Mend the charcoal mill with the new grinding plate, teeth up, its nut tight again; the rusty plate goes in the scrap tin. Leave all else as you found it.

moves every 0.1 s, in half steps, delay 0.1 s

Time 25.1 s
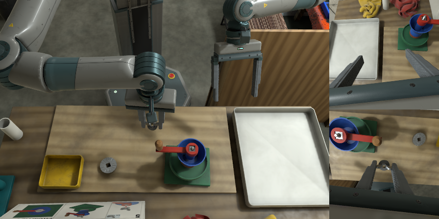C561 R489698342500600499401500514041e402637353 L559688361509580441401500485116e629634437

R388568571503542500500 L461494472507486501500
R387568570503542500500 L436492452511478502500
R387568570501542501500 L414490434516470504500
R388568568501542501500 L399488423519466503500
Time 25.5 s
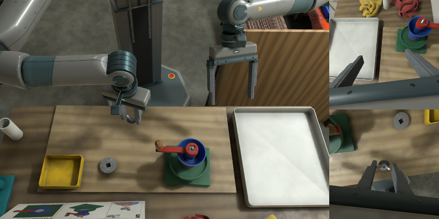C561 R473707352500600500406501534041e388642359 L554688357511582444402500479116e624634430

R390568570501542501500 L392486419520462505500
R395572567500542500500 L391486418519462506500
R403578563500542500500e414520567 L391486418517462508500
R423586551500540500500 L396492421516464509500
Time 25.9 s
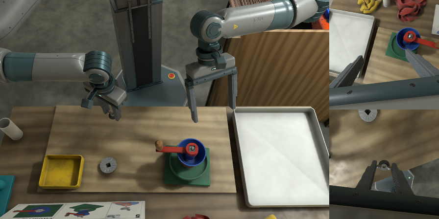C561 R453720363500600500418500558041e367648372 L536686342520589459409501458116e596631405

R443590538500536500500 L405502423515466511500
R467582524501528501500 L432526432512474508500
R482566513500518500500 L458548442507482507500
R493544507500510500500 L487556458502490504500
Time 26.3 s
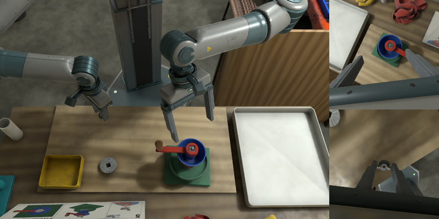C561 R444733368500600500430500571041e361651377 L522686331522593470417501443116e579631397

R500524506 L503552473
R502510504 L508534488
L506518497
hold
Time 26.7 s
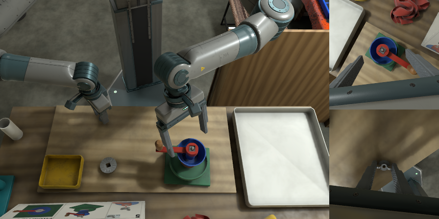C561 R443739369500600500433500574041e361654378 L521695325522594472420500440116e574636396

hold
hold
hold
hold
hold
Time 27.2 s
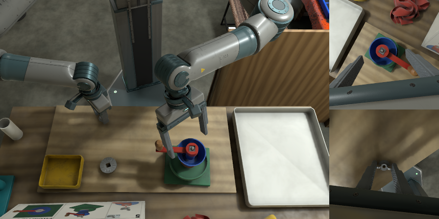C561 R443739369500600500433500574041e361654378 L521696325521593471420500440116e574636396

R503498503 L504498504
R504498501 L506498505
hold
hold
L503498503
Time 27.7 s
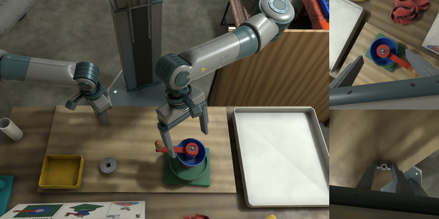C561 R444739369500600500433500574041e361654378 L522696325521593471420500440116e575636396

hold
hold
R500498503500500500521
hold
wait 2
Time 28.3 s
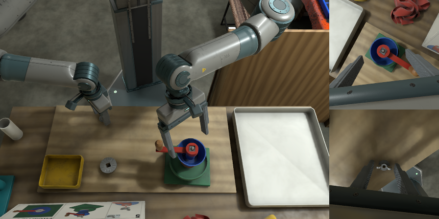C561 R444739369500600500433500574062e361654378 L522696325521593471420500440116e575636396

R501496501 L501500501
R503490503 L503506500
R503480503 L506516497
R502464504 L510530493
R500452503 L512544490
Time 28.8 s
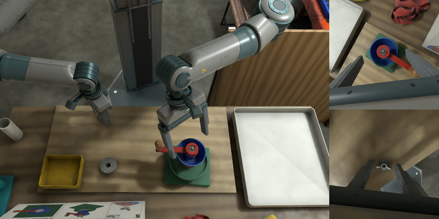C561 R444738369501600500433500574062e361653378 L522697325521593471420500440116e575637396

R500444503 L514552485
R500446503 L514552485
R500456503e501476493 L511544488
R501468501 L510534493
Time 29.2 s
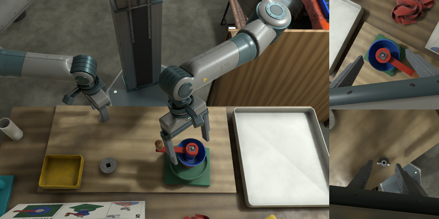C561 R444731369500600500433500574062e360650378 L524705322521593472420500440116e574641397

L507522495
hold
L503506500
hold
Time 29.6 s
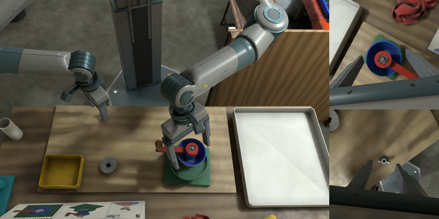C561 R444727369500600500433500574062e360648377 L525709321521593472420500440116e574644397

hold
hold
R502498504499500501518 L500496503500500500460
L502496504500500500460
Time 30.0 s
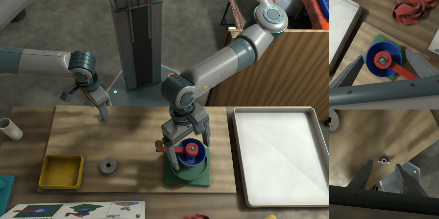C561 R444727369500600500433500574067e360648377 L525710321521593471420500440116e574644397

L502496504500500500460
R501498501500500500500
hold
L501498501500500500460
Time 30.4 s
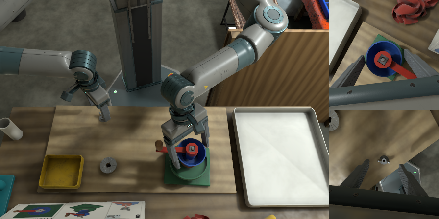C561 R444727369500600500433500574080e360648377 L525710321522593472420500440092e574644397

L499498501500500500490
L499498501500500500490
R500498503 L499498501500500500490
L500494503
L500488503
L500474503
L499456501
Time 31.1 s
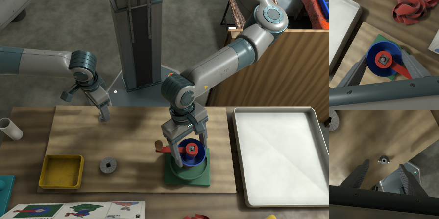C561 R444727369500600500433500574080e360648377 L525710321522593472420500440089e574644397

R504494501499498499500 L499428501
R513492498497492497500 L499408501
R532486486494480495500 L500392500
R554478474488464492500 L500386500
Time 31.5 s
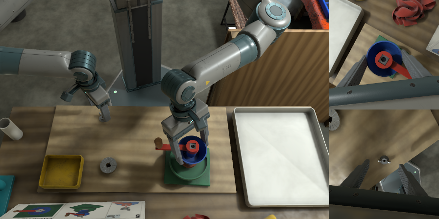C561 R444726369501600500432501573080e361648377 L525700321522594472420501440089e574637396

R575470460484448488500 L501382501e501432496
R591462451478438485500 L506384505e501430496
R600458448475432485500 L518398516497504500500
R605456448473430486500 L535414533497510500500
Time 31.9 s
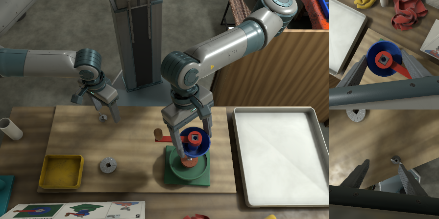C561 R456722362509599493415511551080e367648372 L525683321522594472420501440089e575627396

R607454446468428487500 L559440551499516501500
R608454447467430489500e554490462 L576462568500522500500
R608454445464430492500e554488462 L588482576500524500500
R607454446463432493500e555486464 L592496580500526500500
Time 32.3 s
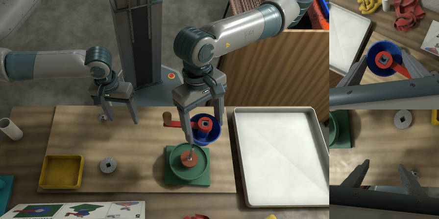C561 R471716354519597484404522517080e374647367 L532675327519593470416500446089e585624400

R605454445460432496500e555490467 L591512578501528501500
R604454446457434496500e555490469 L588526579501528501500
R604452446456434498500e557488471 L585538579503528500500
R604454446455436499500e560484471 L584546577501526499500
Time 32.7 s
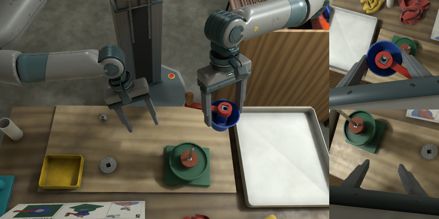C561 R490708344532591472407523470080e385644360 L548677340514593467408500461089e608628414

R603456445455438502500 L582546573500526500500
R603464445453442503500 L579546570500526500500
R594488445459450503500 L568536560501522501500
R587516447465460503500 L549526548501516501500
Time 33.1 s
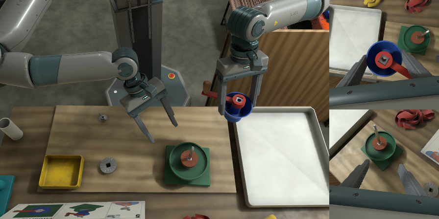C561 R504703336541584464421513440080e392642357 L559685350510593465404500473089e620632425

R572546449476474502500 L528514529
R560566452486484501500e559542492 L511504515500504500500
R549574458493494499500e555538494
R542570463e549538497
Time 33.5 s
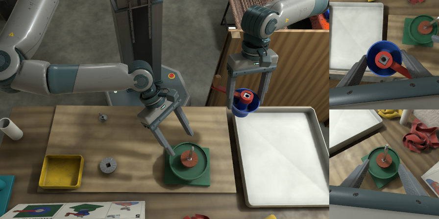C561 R518708328547579460434501425080e401646355 L566689356507593465402500480089e626635433

R534560472
R526550478
R519534485
R511522491
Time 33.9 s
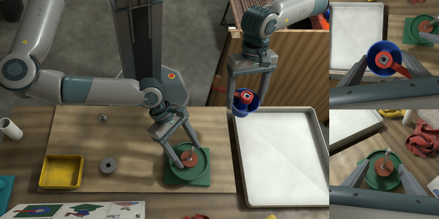C561 R525719322547578459434500425080e409652355 L566689356507593465402500480089e626635433

hold
R501502499
hold
hold
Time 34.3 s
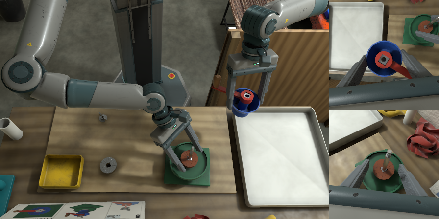C561 R526721321548578459434500425080e410653355 L566689356507593465402500480089e626635433

hold
hold
R497498503
L497494503
R496498504 L494494503
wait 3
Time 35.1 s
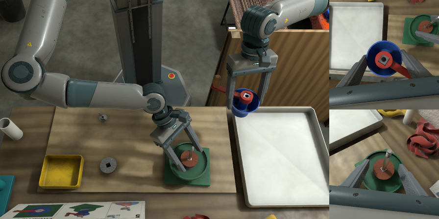C561 R526721321548578459434501425080e410653355 L565689356507593465402500480089e626635433

hold
R499496501500500500460
hold
hold
hold
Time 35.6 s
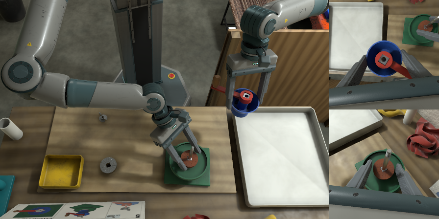C561 R526721321547578459434501425057e410653355 L565689356507593465402500480089e626635433

hold
R499490501
R497480503
R497464503
R497446503 L499492504
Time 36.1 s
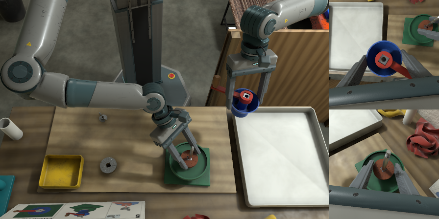C561 R526720321547578459434501425057e410653355 L565689356507593465402500480089e626635433

R497424503e500454489
R500404503
R500386503
R499380504
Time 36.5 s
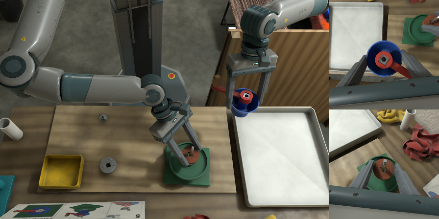C561 R525706320547578459434501425057e409644353 L565689356507593465402500480089e626635433

R494380503e498428490
R479392502500504500500
R452416499500512500500
R421448495500520500500
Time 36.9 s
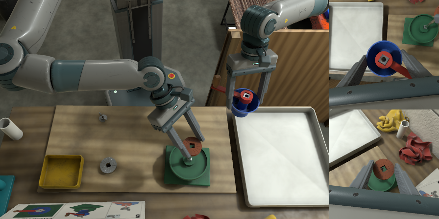C561 R524691320547578459433500425057e408636352 L566689356507593465402500480089e626635433

R388480492500528500500
R365506490500534500500e411508529
R355524489500538500500e407512534
R352532489500540500500e411518538
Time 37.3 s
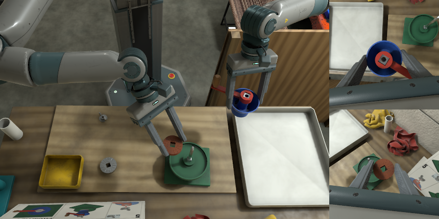C561 R504688318539578451421501438057e393634356 L565689356507593465402500480089e626634433

R354540490499540501500e411520540
R354542490499540501500e417522543
R355544492499540501500e417520546
R354544490500540500500e420516549
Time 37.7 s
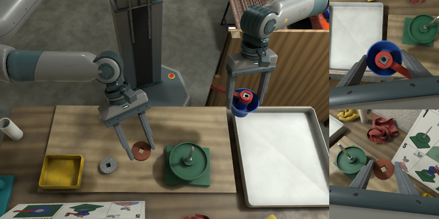C561 R481695316527578443410500457057e378637363 L565689356507593465402500480089e626635433

R355544492500540500500
R354544493500540500500
R354544493500540500500
R354542493500538500500
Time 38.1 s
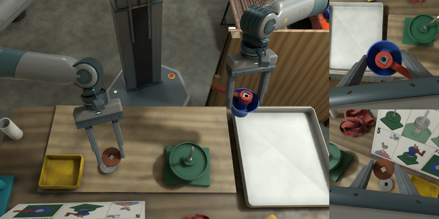C561 R461702314516578439403501475057e368639369 L565689356507593465402500480089e626635433

R354542493499538501500e441504552
R355542495500538503500e443498550
R355544495500540503500e448496547
R361546497500540500500
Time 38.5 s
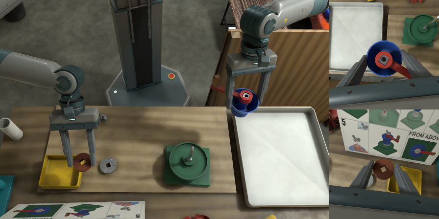C561 R437709312503578437400500496057e357640378 L565689356507593465402500480089e626635433

R375552497500538500500
R401554498500534500500
R435550500499526501500
R465540503499518501500
